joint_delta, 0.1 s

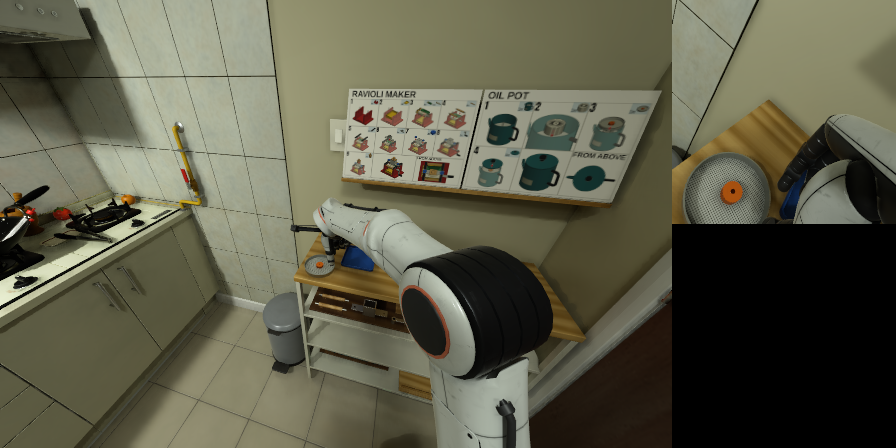R joints -30 19 93 -40 41 34, 672 308 866, 3 -1 -100, 100 8 3, 19, tips 22 38 177, 22 95 178, 9 62 106, -14 57 94, -30 55 85. Torso joints 330. Camera 30 174 1419, 83 16 -53, 19 -98 0

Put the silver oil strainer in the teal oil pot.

R470527485474496550501t500499500i499500501m500500500r500500500l500500499
